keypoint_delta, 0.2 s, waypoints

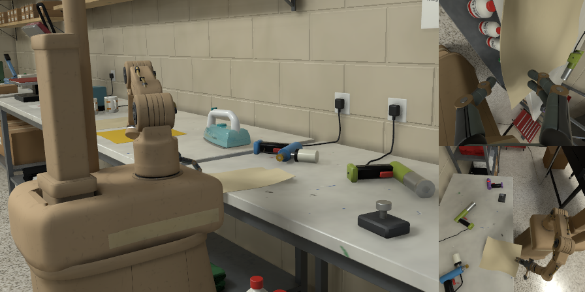R -100 433 1573, 68 73 1, 72 -67 19, 49, tips 0 -32 122, 10 31 124, -10 32 123. Camera 445, -1 20 98, 100 4 0

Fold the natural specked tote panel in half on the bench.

R524502507500500498500500498i500500499m500500500
